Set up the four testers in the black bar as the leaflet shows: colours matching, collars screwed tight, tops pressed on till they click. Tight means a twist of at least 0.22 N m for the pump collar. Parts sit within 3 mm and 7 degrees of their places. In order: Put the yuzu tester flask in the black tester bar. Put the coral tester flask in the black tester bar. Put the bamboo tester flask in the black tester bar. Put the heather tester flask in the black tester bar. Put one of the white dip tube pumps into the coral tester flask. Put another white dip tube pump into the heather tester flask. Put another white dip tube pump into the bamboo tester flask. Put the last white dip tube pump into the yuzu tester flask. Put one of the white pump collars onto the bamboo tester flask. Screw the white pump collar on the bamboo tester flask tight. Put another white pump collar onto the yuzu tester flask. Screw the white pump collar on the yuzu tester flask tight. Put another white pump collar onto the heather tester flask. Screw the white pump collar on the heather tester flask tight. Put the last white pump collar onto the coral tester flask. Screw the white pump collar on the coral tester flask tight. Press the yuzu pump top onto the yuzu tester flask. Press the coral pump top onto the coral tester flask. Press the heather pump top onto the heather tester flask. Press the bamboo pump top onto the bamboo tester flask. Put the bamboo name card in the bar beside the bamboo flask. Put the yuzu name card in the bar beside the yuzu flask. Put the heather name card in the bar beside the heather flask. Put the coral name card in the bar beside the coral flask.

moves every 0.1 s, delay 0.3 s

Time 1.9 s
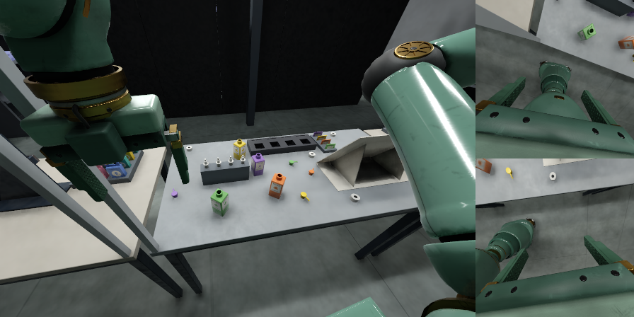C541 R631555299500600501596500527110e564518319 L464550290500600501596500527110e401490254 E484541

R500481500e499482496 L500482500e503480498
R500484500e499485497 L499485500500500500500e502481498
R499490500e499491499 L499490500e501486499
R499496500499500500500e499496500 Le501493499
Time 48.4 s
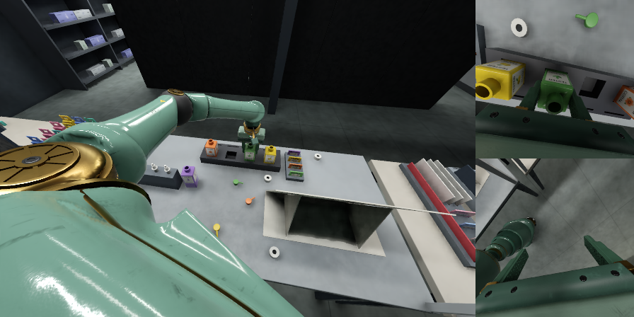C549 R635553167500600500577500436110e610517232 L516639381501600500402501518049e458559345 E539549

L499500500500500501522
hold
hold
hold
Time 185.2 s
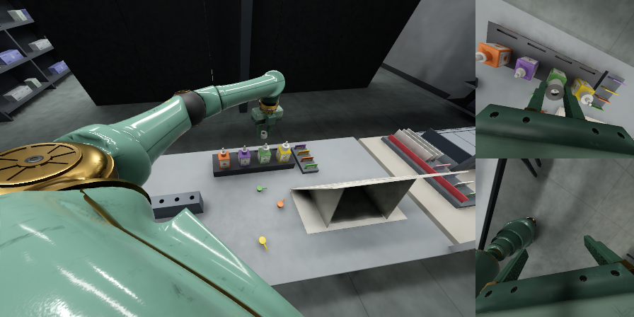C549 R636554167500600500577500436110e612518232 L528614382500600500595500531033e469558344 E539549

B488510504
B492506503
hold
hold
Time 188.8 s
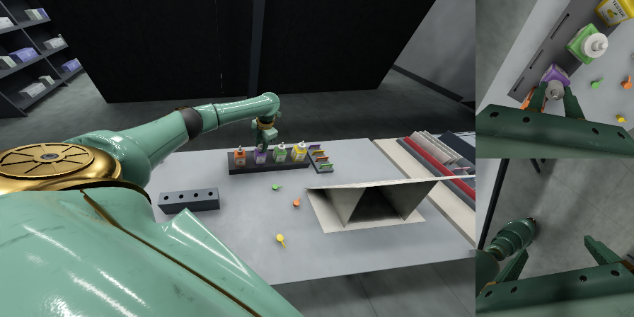C549 R636554167500600500577500436110e610518232 L527629376501600499543499410033e463568341 E539549

L500501499498554501500
L500501498499553500500
L499501498499554500500
L499500499499554501500
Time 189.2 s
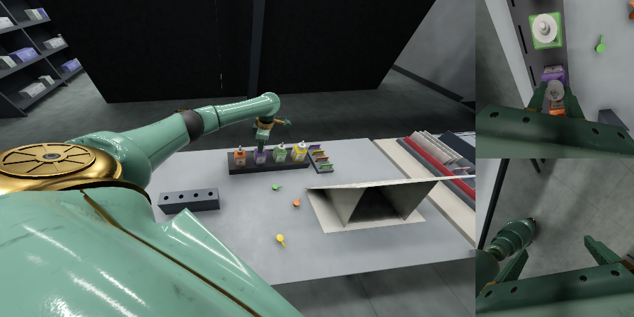C549 R636554167500600500577500436110e610518232 L527629376500600499464499407033e464570341 E539549

L499500499499553501500
L499501499499554501500
L499501499499554501500
L499501500499554501500
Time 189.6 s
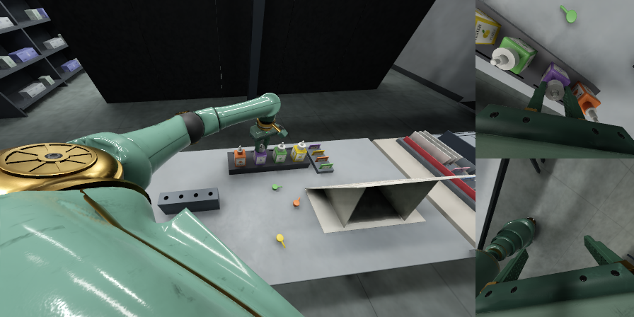C549 R636554167500600500577500436110e610518232 L527629376499600500408500461033e464571340 E539549

L499501500499554501500
L499500500499553501500
L499500500500554500500
L499500500500555500500
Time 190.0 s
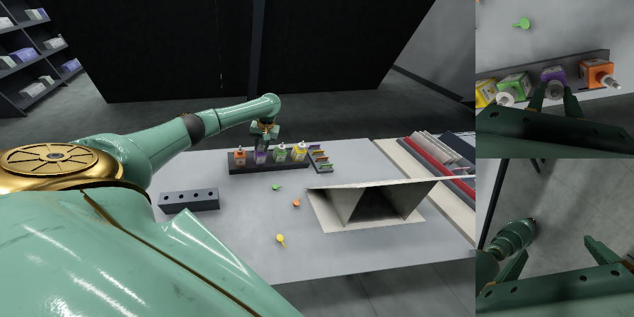C549 R636554167500600500577500436110e610518232 L527629376499600501409499540033e464572339 E539549

L499500500500550500500
L499500500500531500500
L499500500500511500500
hold
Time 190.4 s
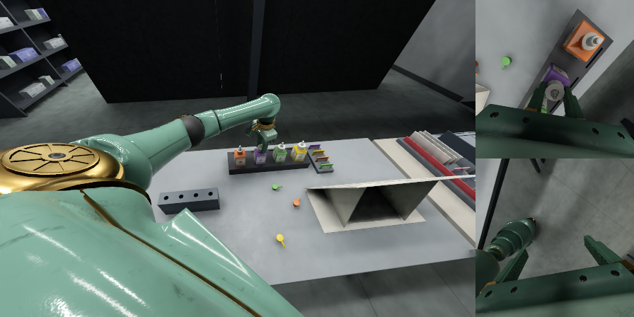C549 R636554167500600500577500436110e610518232 L527629376500600501466499594033e464573339 E539549

hold
L500500499500500501514
L500500499500500501509
L500500500500496500500
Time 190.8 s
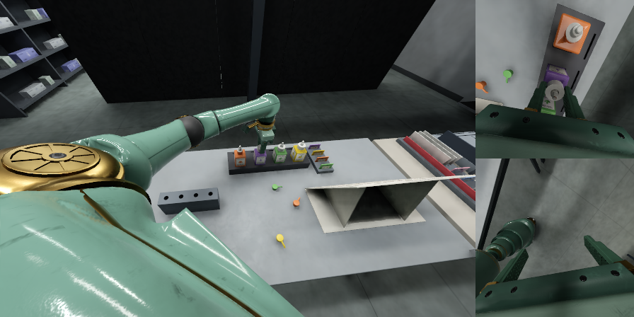C549 R636554167500600500577500436110e610518232 L527629376500600501483499599033e464574339 E539549

L499500500500477500500
L499499500500456500500
L500499500501447500500
L500499499501445500500
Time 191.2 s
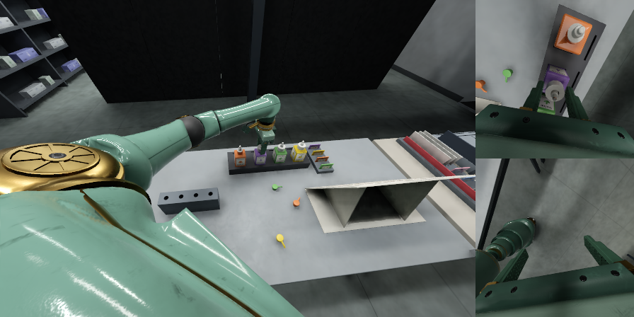C549 R636554167500600500577500436110e610518232 L527629376500600501477499597042e464573339 E539549

L500499499501445500500
L500499500501445500500
L500500500500444500500
L500500499500445500500
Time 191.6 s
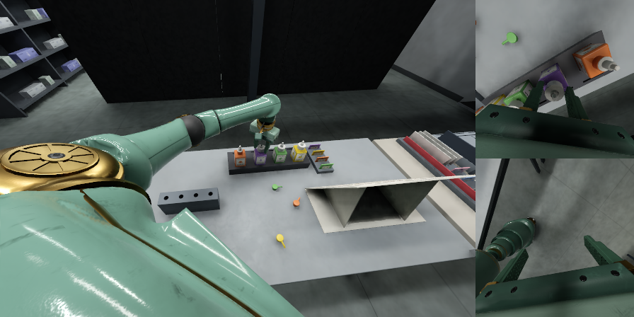C549 R636554167500600500577500436110e610518232 L527629376499600501415499553042e464573339 E539549

L499500499501446500500
L499499500501445500500
L499499500500444500500
L500499500500445500500
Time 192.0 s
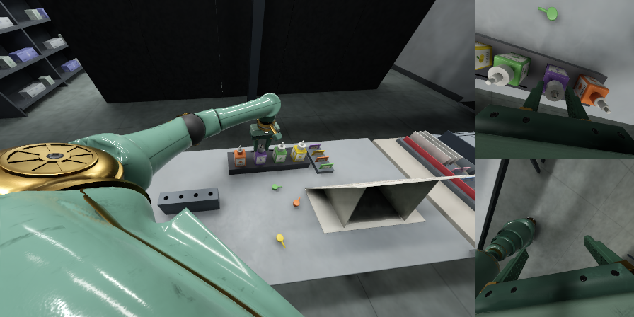C549 R636554167500600500577500436110e610518232 L527629376499600500404499473042e465572339 E539549

L500500499500446500500
L500500499500446501500
L500500500501446501500
L500499500501445500500
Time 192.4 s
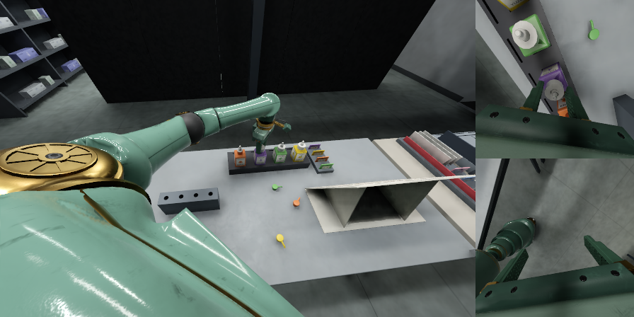C549 R636554167500600500577500436110e610518232 L527629376500600499447499415042e464571340 E539549

L500499500501444500500
L500499500500445500500
L500500499500445500500
L499500499501445500500e497495503
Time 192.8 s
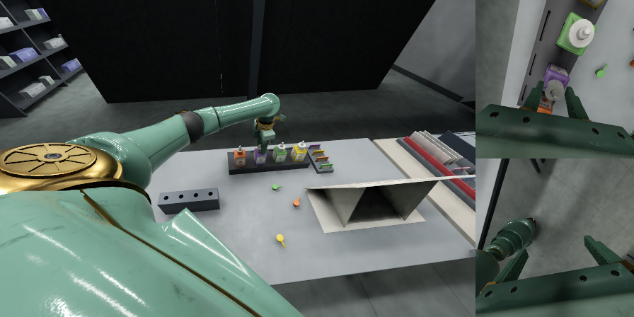C549 R636554167500600500577500436110e610518232 L527629376500600499536499407042e464571340 E539549

L500499500501445500500
L500499500500445500500
L500500500500445500500
L499500500501449500500
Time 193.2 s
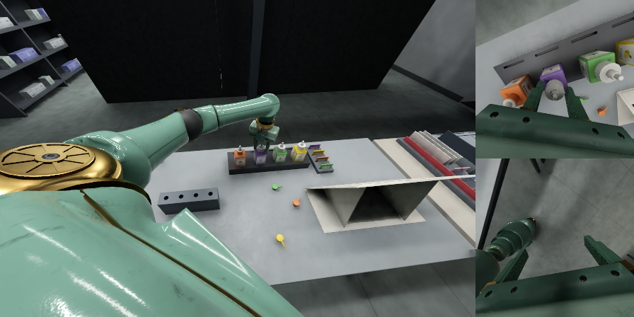C549 R636554167500600500577500436110e610518232 L527629376501600500593499464042e463569341 E539549

L499499500501468500500
hold
hold
hold
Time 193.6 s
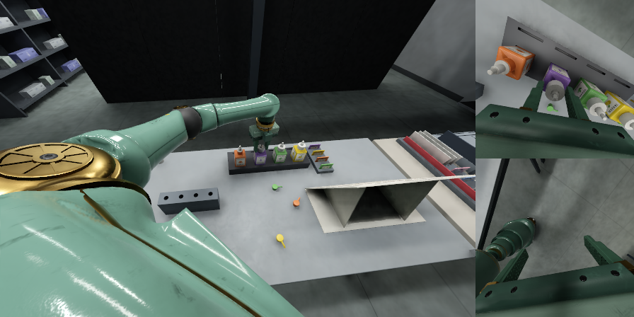C549 R636554167500600500577500436110e610518232 L527629376501600500592499538042e463568341 E539549

L500500499500500500460
L500500499500500500460
L500500500500500500467
hold
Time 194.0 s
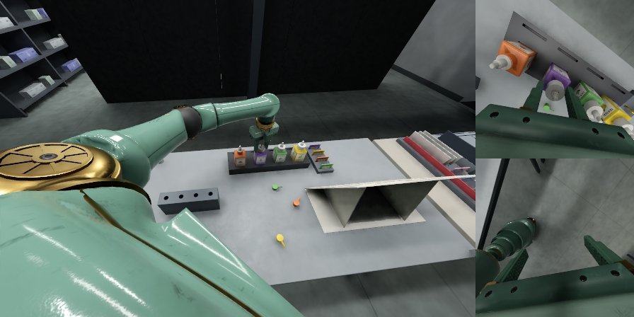C549 R636554167500600500577500436110e610518232 L527629376501600500591499542042e463568342 E539549

hold
hold
L499501499
hold
hold
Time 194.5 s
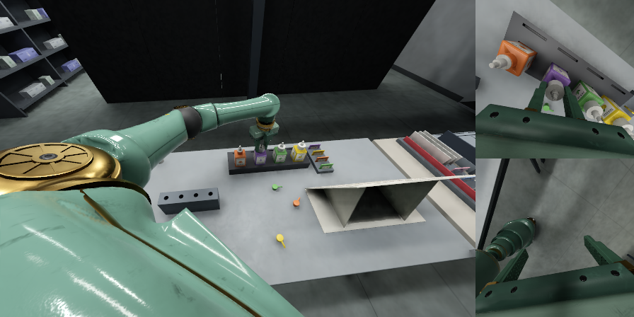C549 R636554167500600500577500436110e610518232 L527629376501600500591499542032e463568342 E539549

L500501500
L500501500500513500500
L500501499499535500500
L499501499499550499500
L499500499499554499500
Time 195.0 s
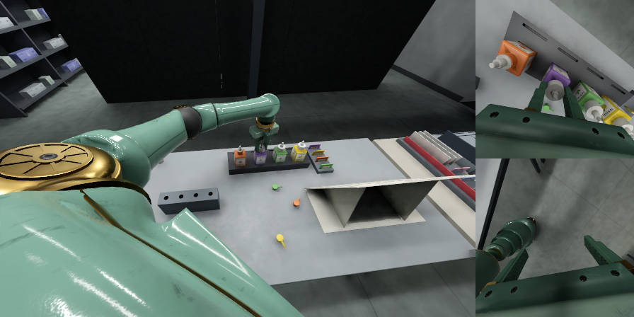C549 R636554167500600500577500436110e610518232 L527629376501600501591499542032e463568342 E539549

L499501499499556500500
L500501499500555500500
L500500499500555500500
L500500499499556500500
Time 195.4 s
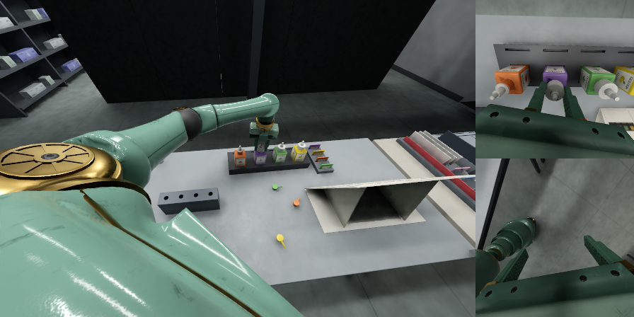C549 R636554167500600500577500436110e610518232 L527629376502600500598498478032e463569341 E539549

L500501499499555500500
L500500499499555500500
L499500499499555500500
L499501499499555500500
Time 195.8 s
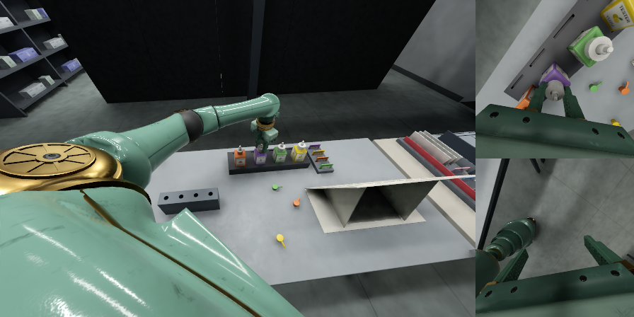C549 R636554167500600500577500436110e610518232 L527629376500600499550499414032e464570340 E539549

L500501499499555500500
L500500499498556500500
L499500499498555500500
L499501499499555500500
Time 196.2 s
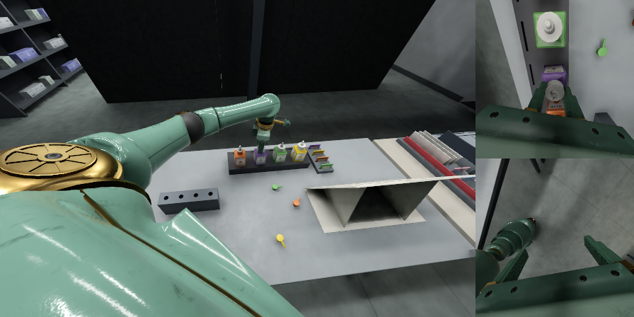C549 R636554167500600500577500436110e610518232 L527629376500600500471500404032e464571340 E539549

L499501499499555500500
L499501499499555501500
L499500500499555501500
L499500500499555501500
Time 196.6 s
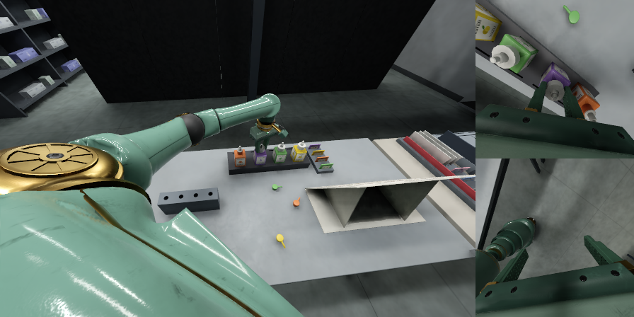C549 R636554167500600500577500436110e610518232 L527630376499600500414500449032e464572339 E539549

L499501500499556501500
L499501500499556501500
L499501500500555500500
L499500500500555500500
